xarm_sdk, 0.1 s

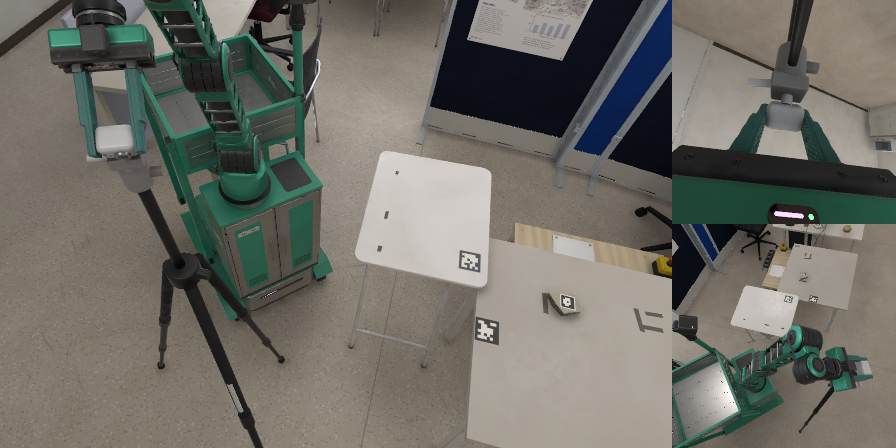R 722 -368 1510, 74 -27 -61, 34 94 0, 51. Camera 1284 -349 1964, -50 33 -80, 51 86 4
arm.set_servo_cartesian([722.5, -367.7, 1509.5, 180.0, 52.1, 160.2])
arm.set_gripper_position(341)

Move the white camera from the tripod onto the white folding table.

arm.set_servo_cartesian([721.4, -369.7, 1512.0, 180.0, 52.1, 160.2])
arm.set_gripper_position(276)
